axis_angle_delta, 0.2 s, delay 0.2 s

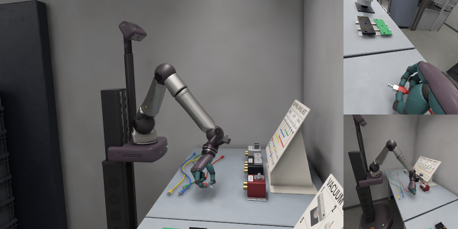R 433 -359 48, 23 -23 -95, -71 -70 0, 3, tips 18 33 107, 20 57 107, 6 45 63, -10 42 56, -22 42 51. Base. Camera 602 -1560 510, -24 96 -13, 97 23 -5

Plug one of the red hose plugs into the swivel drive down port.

position: 4.1 3.5 -0.3; rotation: 0.00 0.00 1.00 28.8; gripper: 0.0; thumb: 0.1 0.9 -0.6; index: 0.1 -0.9 -0.5; middle: 0.0 0.0 0.0; ring: -0.1 0.2 -0.1; little: 0.0 0.0 0.0
